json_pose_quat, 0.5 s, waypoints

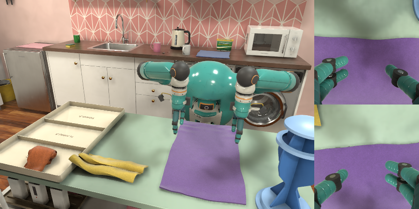R 608 -91 939, -3 0 -100, -100 0 3, 59, tips 0 -39 145, 12 37 146, -12 38 146. L 607 146 938, -3 0 -100, 100 0 -3, 59, tips 0 39 145, 12 -37 147, -12 -37 146. Base. Camera 1436 46 1408, -88 -24 -41, -27 96 1
{"right": {"position": [0.608, -0.091, 0.939], "rotation": [0.012, 0.706, -0.708, -0.008], "gripper": 0.059, "thumb": [0.000, -0.039, 0.145], "index": [0.012, 0.037, 0.146], "middle": [-0.012, 0.038, 0.146]}, "left": {"position": [0.607, 0.146, 0.938], "rotation": [0.008, -0.707, -0.707, 0.010], "gripper": 0.059, "thumb": [0.000, 0.039, 0.145], "index": [0.012, -0.037, 0.147], "middle": [-0.012, -0.037, 0.146]}, "base": [0.000, 0.000, 0.000]}

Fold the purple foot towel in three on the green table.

{"right": {"position": [0.659, -0.090, 0.844], "rotation": [0.009, 0.715, -0.699, -0.009], "gripper": 0.062, "thumb": [0.000, -0.040, 0.145], "index": [0.012, 0.039, 0.146], "middle": [-0.012, 0.039, 0.146]}, "left": {"position": [0.649, 0.150, 0.844], "rotation": [0.008, -0.700, -0.714, 0.006], "gripper": 0.062, "thumb": [0.000, 0.040, 0.145], "index": [0.012, -0.039, 0.147], "middle": [-0.012, -0.039, 0.146]}}
